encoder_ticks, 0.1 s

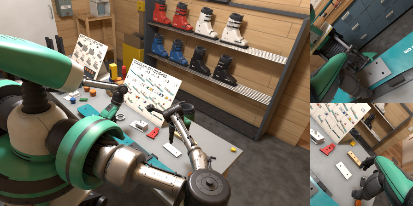R joints 59 92 -53 134 63 -61 49, 433 -297 178, 1 1 -100, 100 1 1, 67, tips 15 6 125, 23 88 125, 7 88 126, -10 40 66, -22 39 60. L joints 89 21 -98 75 108 -106 -142, 437 90 61, 1 -3 -100, 95 -30 1, 76, tips 15 -1 125, 24 -92 126, 6 -92 125, -9 -39 63, -21 -38 57. Torso joints 253. Base. Camera -255 -528 817, 75 37 -55, 47 -88 5
2721,3097,1445,3574,2767,1348,2611,67,15,6,125,23,88,125,7,88,126,-10,40,66,-22,39,60,3057,2282,937,2899,3281,841,434,76,15,-1,125,24,-92,126,6,-92,125,-9,-39,63,-21,-38,57,253,0,0,2048

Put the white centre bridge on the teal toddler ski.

2721,3097,1445,3574,2767,1348,2611,67,15,6,125,23,88,125,7,88,126,-10,41,66,-21,39,59,3066,2286,946,2908,3289,829,442,76,15,-1,125,24,-91,126,7,-92,125,-10,-40,65,-21,-39,58,253,0,0,2048
